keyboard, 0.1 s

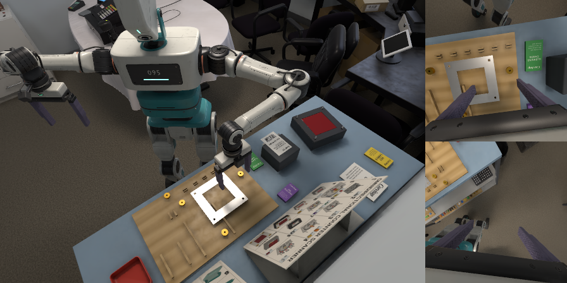R -580 624 626, -1 100 0, -100 0 9, 128. L 25 849 496, 4 100 -5, 82 -1 58, 118. Base. Camera 930, -6 78 62, 100 7 0

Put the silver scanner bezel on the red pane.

L> a3 f11 s2
